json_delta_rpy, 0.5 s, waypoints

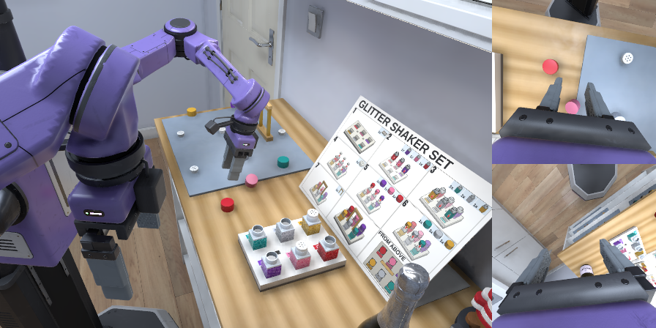R 334 -260 323, 0 0 -100, 0 100 0, 94. L 382 231 79, -24 -12 -96, -41 91 -1, 45. Base. Camera 490 -527 654, -7 81 -59, 100 9 1

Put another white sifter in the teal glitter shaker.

{"right": {"position": {"x": -0.1, "y": -0.2, "z": -0.1}, "rotation": {"roll": -0.1, "pitch": 0.0, "yaw": 0.0}}, "left": {"position": {"x": -110.7, "y": 75.2, "z": -22.9}, "rotation": {"roll": -2.6, "pitch": 7.9, "yaw": 0.0}}}
